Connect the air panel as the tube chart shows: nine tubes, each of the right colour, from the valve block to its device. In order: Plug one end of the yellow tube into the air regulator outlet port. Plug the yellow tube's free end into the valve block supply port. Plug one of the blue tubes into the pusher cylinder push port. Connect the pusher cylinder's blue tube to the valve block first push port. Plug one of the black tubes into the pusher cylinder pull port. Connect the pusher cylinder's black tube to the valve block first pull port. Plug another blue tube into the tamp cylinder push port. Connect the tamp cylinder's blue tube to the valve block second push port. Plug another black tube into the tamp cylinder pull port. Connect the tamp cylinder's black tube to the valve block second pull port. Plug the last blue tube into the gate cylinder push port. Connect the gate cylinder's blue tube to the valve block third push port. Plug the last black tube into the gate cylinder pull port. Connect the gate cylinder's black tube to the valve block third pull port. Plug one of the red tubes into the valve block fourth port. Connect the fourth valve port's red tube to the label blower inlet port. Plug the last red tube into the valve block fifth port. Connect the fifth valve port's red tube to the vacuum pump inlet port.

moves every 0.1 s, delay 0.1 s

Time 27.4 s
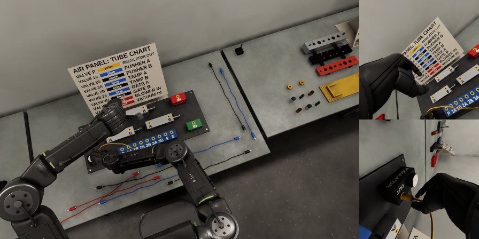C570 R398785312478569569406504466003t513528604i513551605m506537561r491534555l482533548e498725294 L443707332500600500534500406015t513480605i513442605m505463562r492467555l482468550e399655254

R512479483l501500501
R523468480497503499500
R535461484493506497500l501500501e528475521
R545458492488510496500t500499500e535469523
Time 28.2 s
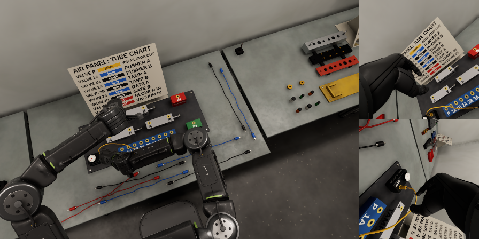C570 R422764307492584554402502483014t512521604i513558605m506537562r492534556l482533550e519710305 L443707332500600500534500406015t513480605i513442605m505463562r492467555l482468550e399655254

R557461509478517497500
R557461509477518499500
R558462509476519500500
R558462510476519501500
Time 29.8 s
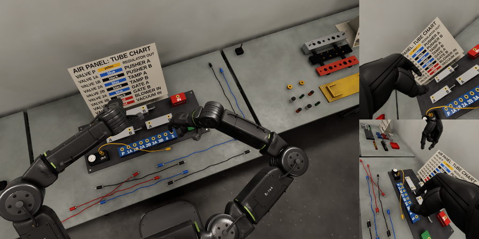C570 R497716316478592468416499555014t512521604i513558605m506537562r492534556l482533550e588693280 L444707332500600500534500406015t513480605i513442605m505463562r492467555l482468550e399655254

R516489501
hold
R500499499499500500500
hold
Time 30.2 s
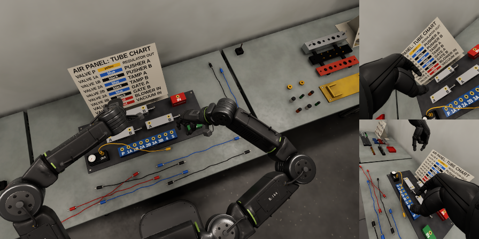C570 R501713317475591466418499558014t512521604i513558605m506537562r492534556l482533550e590693277 L444707332500600500534500406015t513480605i513442605m505463562r492467555l482468550e399655254

hold
L500500498
L501505500501501499500
L504514503501502498500e497513508
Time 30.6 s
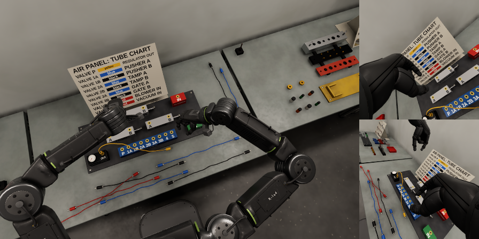C570 R501714317475590465418500557014t512521604i513558605m506537562r492534556l482533550e590693277 L444707332500600500534500406015t513480605i513442605m505463562r492467555l482468550e399655254

L507525508502504496500e494524513
L511537511503506494500e491537516
L515549513504508491500e489550518
L519558512506509489500e488562517
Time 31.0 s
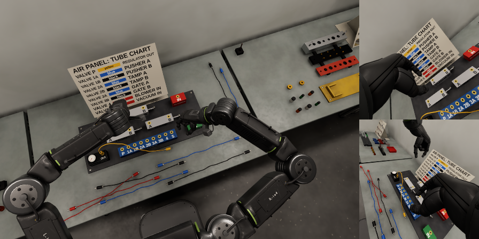C570 R501714317475591465418500557014t512521604i513558605m506537562r492534556l482533550e590692277 L447716335505600502529500404015t513480605i513442605m505463562r492467555l482468550e398661257

L523566510507509487500e487573514
L526572506508509485500e489584510
L527575501509508483500e491591503
L527576495509507481500e492595493
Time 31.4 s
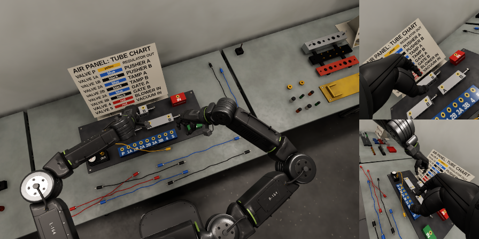C570 R501714317475590465418500558014t512521604i513558605m506537562r492534556l482533550e590692277 L456741339522597508518504402015t513480605i513442605m505463562r492467555l482468550e393691263

L525575488510505481500e496597484
L523573482510503481500e498594474
L520570476509501482500e502590466
L517565472509500484500e505583459
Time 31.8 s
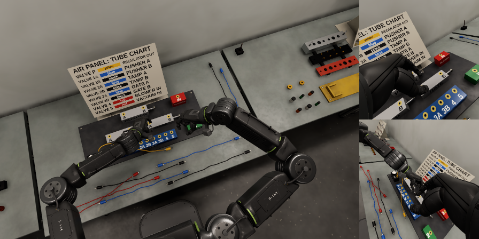C570 R501714317475590465418500557014t512521604i513558605m506537562r492534556l482533550e590692277 L465765335542589516515510402015t513480605i513442605m505463562r492467555l482468550e392722256

L512560468508499486500e508574455
L509554467507498489500e509564453
L506547467505498491500e510553455
L505539470504498493500
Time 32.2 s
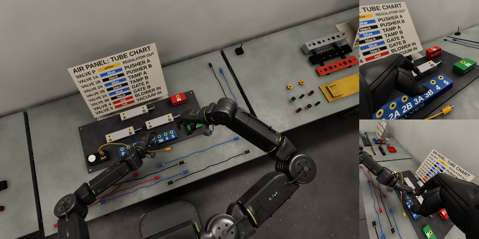C570 R501714317475590465418500557014t512521604i513558605m506537562r492534556l482533550e590692277 L469783325554581523518515403015t513480605i513442605m505463562r492467555l482468550e394744241

L503530474503498495500
L501521481
L500512488
L500506494501500499500
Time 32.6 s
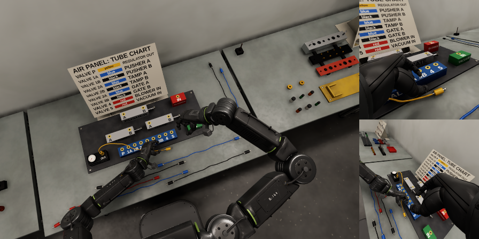C570 R501714317475590465418500557014t512521604i513558605m506537562r492534556l482533550e590692277 L470792318557578526520517404015t513480605i513442605m505463562r492467555l482468550e396752232

hold
L500500498
hold
hold
L510504500
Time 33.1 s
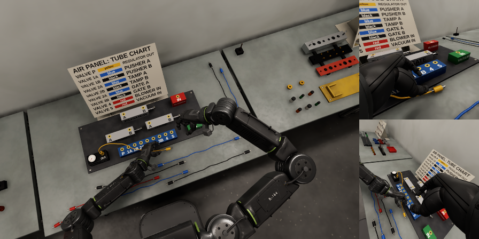C570 R501714317475590465418500557014t512521604i513558605m506537562r492534556l482533550e590692277 L470792318558578526520517404015t513480605i513442605m505463562r492467555l482468550e396753231

L520509501
L527515502
L525518502500499501500
L518520501
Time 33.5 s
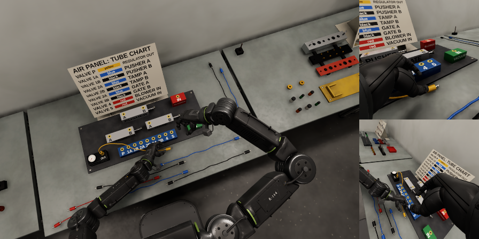C570 R501714317475590465418500557014t512521604i513558605m506537562r492534556l482533550e590692277 L477797319558578526520517404015t513480605i513442605m505463562r492467555l482468550e403756232

L511520501
L505517500
L501514499
L500508498
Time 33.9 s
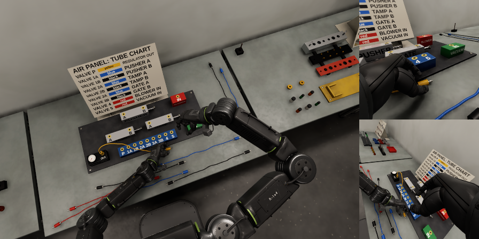C570 R501714317475591465418500557014t512521604i513558605m506537562r492534556l482533550e590692277 L480803319557578526521517404015t513480605i513442605m505463562r492467555l482468550e409758232

L500504497
L500502496
L500502495
L500503496
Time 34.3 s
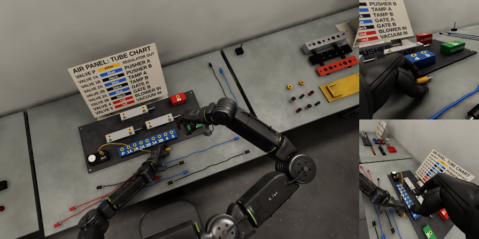C570 R501714317475590465418500557014t512521604i513558605m506537562r492534556l482533550e590692277 L481804319557578526521517404014t513479604i513442605m505463562r492467555l482468550e410759231

L500505498
Lt499501500
L500504500
Lt497499500i499502500
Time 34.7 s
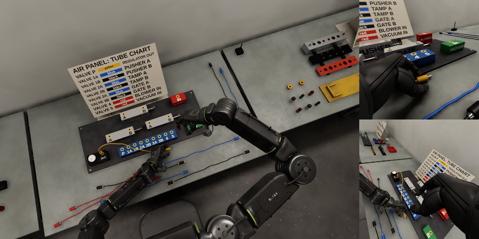C570 R501713317475591465418500557014t512521604i513558605m506537562r492534556l482533550e590692277 L480805318557578526521517404012t515477604i513442605m505463562r492467555l482468550e410759230

Lt497498500i499504500
Li500504500
L499502500t497498501i501505500
Li501505500
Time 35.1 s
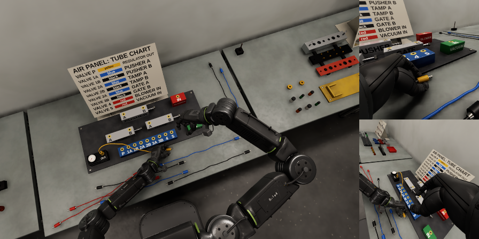C570 R501714317475590465418500558014t512521604i513558605m506537562r492534556l482533550e590692277 L481805318557578526521517404008t516475604i513445605m505464562r492467555l482468550e410759231

Lt496498500
Lt496497500i500505500
Lt496496500i500505500
Lt496500500i500501500
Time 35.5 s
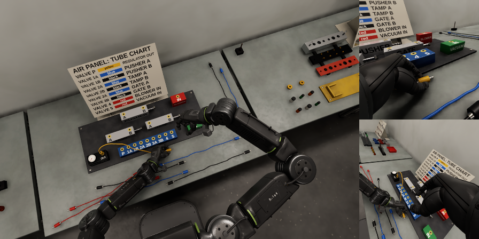C570 R501714317475590465418500557014t512521604i513558605m506537562r492534556l482533550e590692277 L481805318557578526521517404004t517473605i513449606m505464562r492467555l482468550e410759231

Lt497495498i501506497m500500499r500500499l500500499
Lt497489496i502512495m500500497r500500497l501500498
Lt497486495i502514494
Li502513495m500500497l501500498
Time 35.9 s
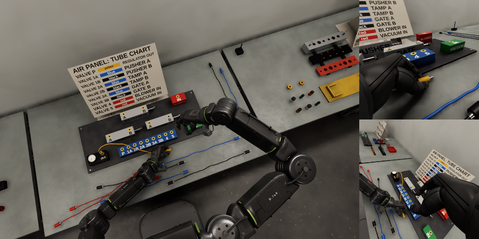C570 R501714317475590465418500557014t512521604i513558605m506537562r492534556l482533550e590692277 L481805318557578526521517404003t517473604i513451605m505463560r492467553l483468549e410759231

Lm500500497r500500498l501500498
L499502499r500500498
Lm500500497r500500498l500500498
hold
Lm500500497r500500498l500500498
hold
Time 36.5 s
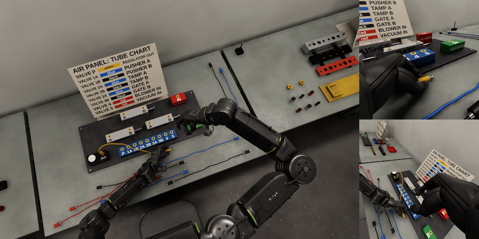C570 R501714317475590465418500557014t512521604i513558605m506537562r492534556l482533550e590692277 L481806318557578526521517404003t517472604i513450605m506463555r492467550l482467545e410759230

hold
L497488500500501502500m500499498r500499498l500499499
L494474500499503506500
L486463501497507512500e468472526
L478464499495511519500t499489497i502512496r500499499l500499499e463460534
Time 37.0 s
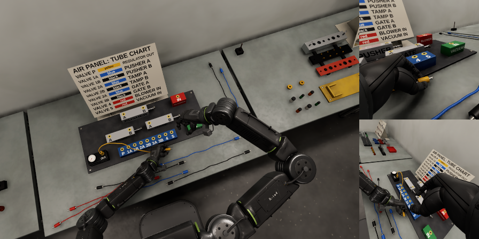C570 R501714317475590465418500557014t512521604i513558605m506537562r492534556l482533550e590692277 L480801319555580525519517403003t515472604i513450605m506462553r492466548l482467544e408758232

R499499498 L471470499494514524500t500487496i502513495
L468476498495515527500
L468481498496515527500r499499499l500499499
L468484498497516527500t501487495
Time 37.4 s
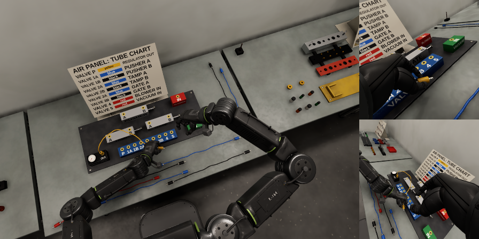C570 R501714317475590465418500557014t512521604i513558605m506537562r492534556l482533550e590692277 L470792318534593514500515401003t514472604i513450605m506462553r492465548l482466543e397745242

L469486499499516528500
L469487499500516528500
L470488498502516528500e487468514
L470489497503516527500e488470511
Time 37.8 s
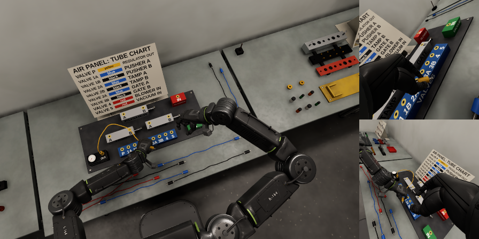C570 R501714317475590465418500557014t512521604i513558605m506537562r492534556l482533550e590692277 L459788318506599510478511403003t515472604i513450605m506462553r491465547l482465542e390734248

L470489497505517527500e488472508
L470490497507517526500e488476504
L470490497508517526500t502490497i502511496r500499500
L469490496510517525500t502491498i502509497
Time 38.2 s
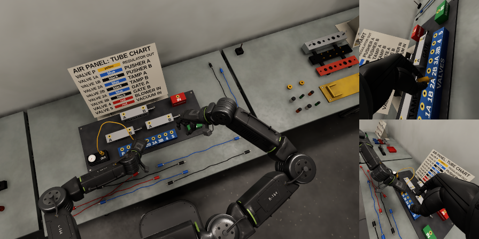C570 R501714317475590465418500557014t512521604i513558605m506537562r492534556l482533550e590692277 L447784318475595521454507411003t515472604i513450605m506462553r491465547l482465542e385723250

L468490496511517525500t501493498i501508497
L467491495512517524500t500495499i501505499l500500501
L464492495514517524500m500500501r500500501
L462496495515517522500
